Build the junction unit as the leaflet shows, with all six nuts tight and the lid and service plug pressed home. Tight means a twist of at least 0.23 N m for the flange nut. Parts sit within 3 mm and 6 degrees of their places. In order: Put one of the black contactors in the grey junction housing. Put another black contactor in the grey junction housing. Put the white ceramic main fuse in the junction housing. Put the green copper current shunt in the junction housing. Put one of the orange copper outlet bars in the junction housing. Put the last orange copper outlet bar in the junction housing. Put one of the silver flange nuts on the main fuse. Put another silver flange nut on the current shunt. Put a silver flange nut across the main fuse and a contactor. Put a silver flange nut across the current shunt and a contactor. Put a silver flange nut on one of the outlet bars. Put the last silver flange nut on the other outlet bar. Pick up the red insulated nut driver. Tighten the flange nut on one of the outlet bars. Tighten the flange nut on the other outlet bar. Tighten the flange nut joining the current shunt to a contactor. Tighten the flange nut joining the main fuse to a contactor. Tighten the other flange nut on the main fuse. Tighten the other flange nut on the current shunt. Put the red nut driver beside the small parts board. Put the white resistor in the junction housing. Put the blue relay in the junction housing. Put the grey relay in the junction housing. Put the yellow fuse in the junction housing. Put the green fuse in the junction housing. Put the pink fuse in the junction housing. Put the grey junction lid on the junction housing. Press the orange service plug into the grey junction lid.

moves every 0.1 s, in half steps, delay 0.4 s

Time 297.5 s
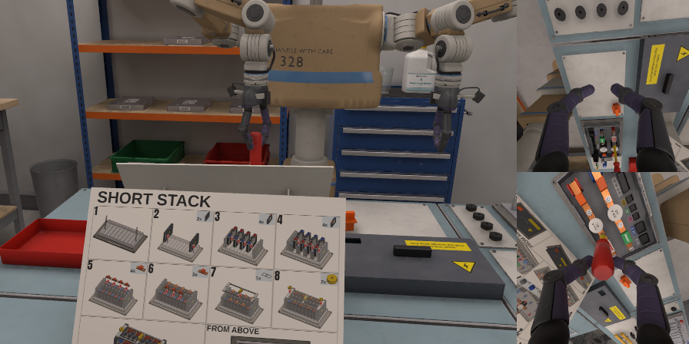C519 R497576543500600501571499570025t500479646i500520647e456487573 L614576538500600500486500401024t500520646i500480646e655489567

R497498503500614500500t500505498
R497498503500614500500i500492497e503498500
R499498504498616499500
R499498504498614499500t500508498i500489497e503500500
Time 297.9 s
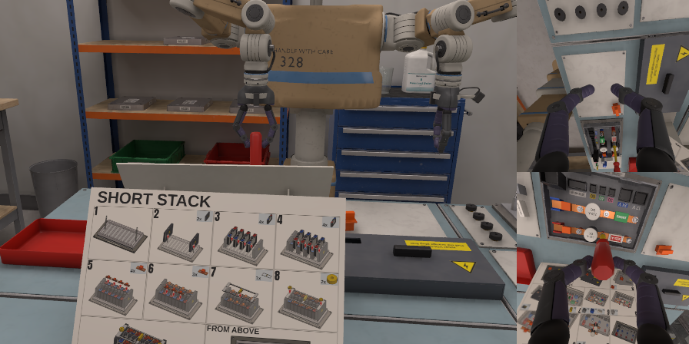C519 R497576543500600500598500481025t500479646i500520647e456487573 L614576538500600500486500401024t500520646i500480646e655489567

R497498503500608500500t500511497i500485495e503498500
R497498503500568500500t500512496i500482494
R499498504500526500500
Rt500509497i500484495
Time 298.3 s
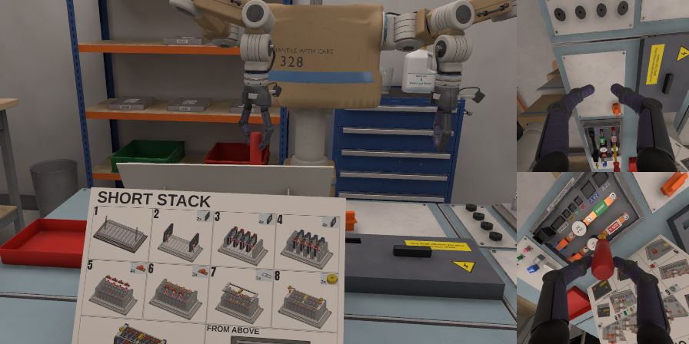C519 R497577543500600499550499414025t500479646i500520646e456487573 L614576538500600500486500401024t500520646i500480646e655489567

Rt500508497i500487495
Rt500506498i500490497
Rt500502499i500497499
Rt500499500i500501500
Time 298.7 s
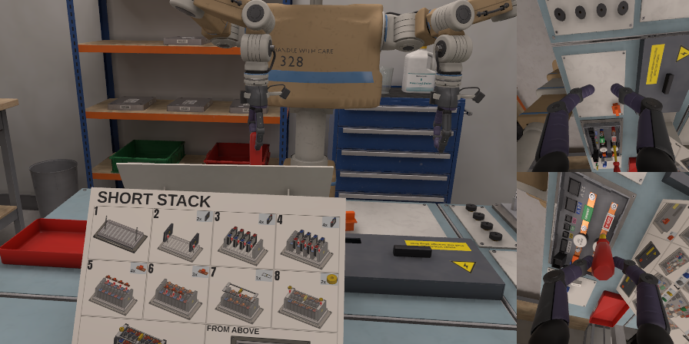C519 R497576543500600500522500402024t500479646i500520646e456487573 L614576538500600500486500401024t500520646i500480646e655489567

Rt500497500i500503500
Rt500495500i500505500
Rt500494500i500506500
Rt500496500i500504500
hold
R499498502498498499500
R499498502500484500500
R497498503500466500500
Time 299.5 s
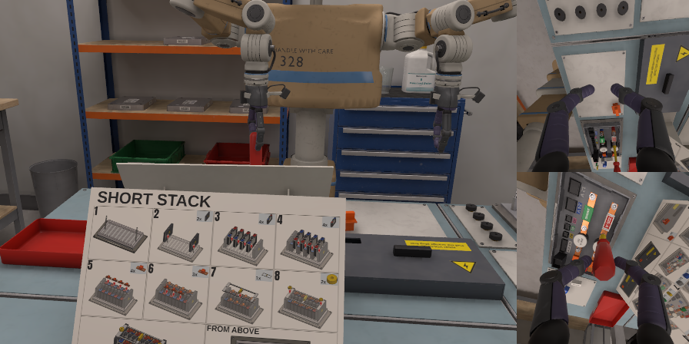C519 R497576543500600500522500403035t500474646i500525647e456487573 L614576538500600500486500401024t500520646i500480646e655489567

R497498503500434500500
R497498503500404500500e512482505
R499496502502390501500
R499496502502390501500
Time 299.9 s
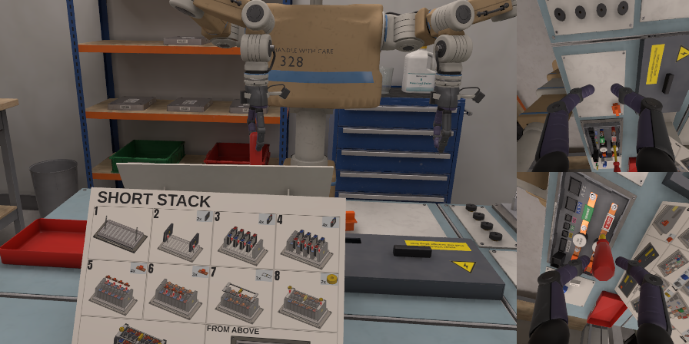C519 R497577543500600500530500405039t500472646i500527647e456487573 L614576538500600500486500401024t500520646i500480646e655489567

R497498503501390498500
R497498503501388498500e513480506
R497498503500388500500
R497496503500390500500
